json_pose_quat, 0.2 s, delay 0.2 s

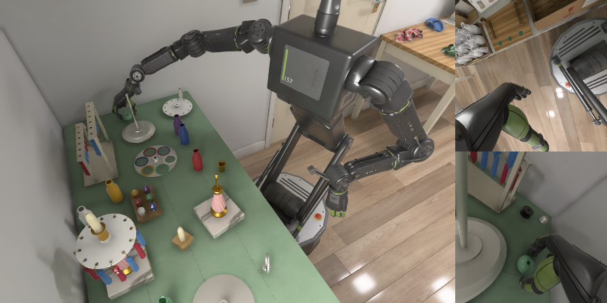R 450 -702 787, -1 1 -100, 90 -43 -2, 52, tips 15 13 125, 24 80 125, 6 80 125, -10 40 66, -21 39 59. L 84 267 698, -78 7 -62, -62 -20 76, 96, tips 15 12 123, 21 -106 124, 4 -106 125, -13 -107 122, -28 -104 102. Base. Camera 830 400 1630, -48 -49 -73, -71 70 -1
{"right": {"position": [0.450, -0.702, 0.787], "rotation": [0.007, -0.845, -0.535, 0.004], "gripper": 0.052, "thumb": [0.015, 0.013, 0.125], "index": [0.024, 0.080, 0.125], "middle": [0.006, 0.080, 0.125], "ring": [-0.010, 0.040, 0.066], "little": [-0.021, 0.039, 0.059]}, "left": {"position": [0.084, 0.267, 0.698], "rotation": [0.251, 0.687, -0.582, -0.354], "gripper": 0.096, "thumb": [0.015, 0.012, 0.123], "index": [0.021, -0.106, 0.124], "middle": [0.004, -0.106, 0.125], "ring": [-0.013, -0.107, 0.122], "little": [-0.028, -0.104, 0.102]}, "base": [0.000, 0.000, 0.000]}

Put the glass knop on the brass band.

{"right": {"position": [0.451, -0.699, 0.773], "rotation": [0.006, -0.845, -0.535, 0.004], "middle": [0.006, 0.081, 0.125]}}
